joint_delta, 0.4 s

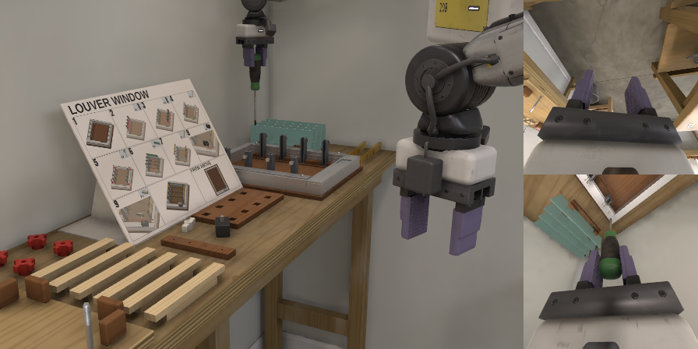R joints 12 93 -28 82 95 -75 50, 372 -693 284, 0 -1 -100, 86 50 0, 29. L joints 32 91 -67 137 64 -66 86, 266 401 200, 0 1 -100, -57 82 0, 52. Torso joints 590. Base. Camera 527 1003 453, -10 -95 -28, -99 10 0

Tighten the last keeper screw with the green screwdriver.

R514475523536463474372491 B500500500
